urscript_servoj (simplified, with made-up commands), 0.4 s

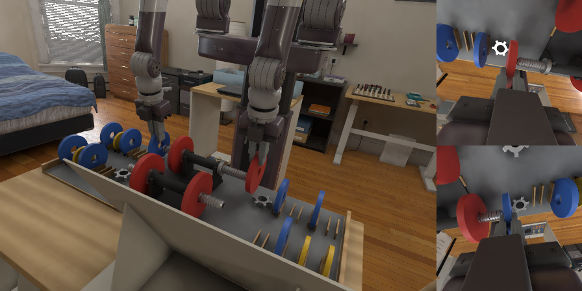R joints -4 49 40 77 1 25 3, 397 -164 120, -20 0 -98, 0 -100 0, 12. L joints -4 47 33 86 2 26 2, 395 163 150, -21 0 -98, 0 -100 0, 14. Torso joints 880. Base. Camera 979 330 455, -81 -39 -43, -47 88 9
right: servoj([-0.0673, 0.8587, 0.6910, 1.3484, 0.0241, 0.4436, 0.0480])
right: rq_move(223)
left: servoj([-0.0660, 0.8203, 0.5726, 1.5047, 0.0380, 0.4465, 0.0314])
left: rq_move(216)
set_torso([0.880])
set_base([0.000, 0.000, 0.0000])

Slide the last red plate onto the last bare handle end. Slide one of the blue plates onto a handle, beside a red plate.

right: servoj([-0.0692, 0.8626, 0.6980, 1.3510, 0.0315, 0.4316, 0.0427])
right: rq_move(254)
left: servoj([-0.0829, 0.8674, 0.5281, 1.5148, 0.0466, 0.4350, 0.0397])
left: rq_move(254)
set_base([0.000, 0.000, -0.0002])
